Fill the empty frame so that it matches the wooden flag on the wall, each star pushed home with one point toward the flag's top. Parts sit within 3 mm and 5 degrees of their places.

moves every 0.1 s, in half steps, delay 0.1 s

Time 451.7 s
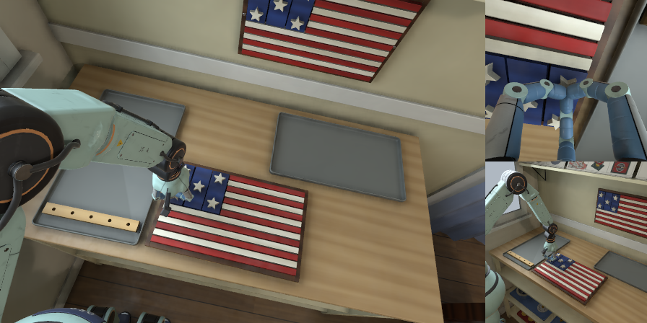C562 R470690322500600500414500551000t500492634i507504634m494504634e447555281

R498500499t500505496i494497495m506496495
Rt500508494i490495492m510494491
Rt500510493i488493490m513492489
Rt500507494i491495492m510493491
R500498500t500497498i500501497m499499496
Rt500486500i511507500m488506499
R500498500t500483502i514509501m484509500
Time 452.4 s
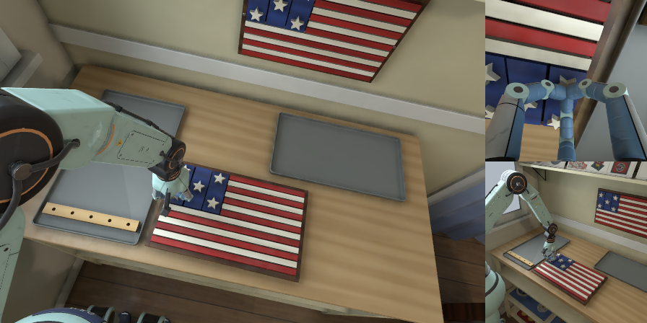C562 R470690322500600500414500551000t500491632i507504631m494504632e446554281

Rt500486502
Rt500494500i507504501
Rt500498499
hold
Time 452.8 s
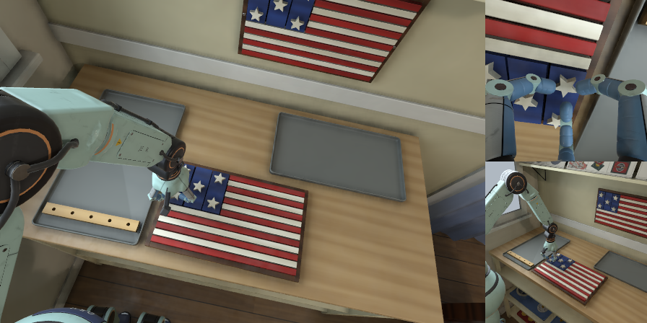C562 R470690322500600500414500551031t500476633i520512633m479512632e446554281

hold
R497482501
R491468506
R471472519
